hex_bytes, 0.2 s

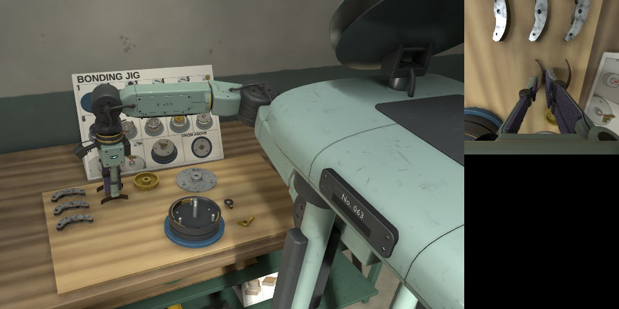R -255 676 897, 0 100 0, -43 1 90, 14. Base. Camera 726, 4 52 85, 100 -8 0

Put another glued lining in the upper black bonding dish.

8078028587F67F6809E18800800800
